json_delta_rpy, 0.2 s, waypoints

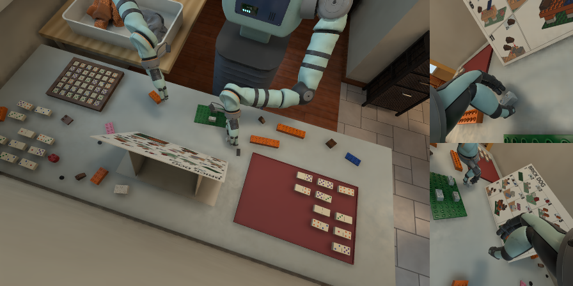R 465 -252 883, 0 0 -100, 77 64 0, 29, tips 13 19 104, 18 60 105, 4 60 105. L 492 58 762, 0 1 -100, -80 -60 0, 36, tips 13 -15 104, 17 -64 105, 4 -63 105. Base. Camera 888 76 1597, -38 -8 -92, -35 94 6

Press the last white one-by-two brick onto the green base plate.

{"right": {"position": {"x": 0.0, "y": -0.1, "z": 0.2}, "grip": 0.36, "thumb": {"thumb_x": 0.1, "thumb_y": -0.8, "thumb_z": -0.1}, "index": {"index_x": -0.1, "index_y": 0.7, "index_z": -0.1}, "middle": {"middle_x": -0.1, "middle_y": 0.5, "middle_z": 0.0}}, "left": {"position": {"x": -0.4, "y": 0.6, "z": -4.6}, "rotation": {"roll": -0.2, "pitch": 0.0, "yaw": 0.0}, "grip": 0.39, "thumb": {"thumb_x": 0.0, "thumb_y": -3.0, "thumb_z": 0.0}, "index": {"index_x": 0.0, "index_y": 1.8, "index_z": 0.0}, "middle": {"middle_x": 0.0, "middle_y": 1.0, "middle_z": 0.0}}, "base": {"forward": 0.0, "left": -0.1, "turn_left": 0.0}}
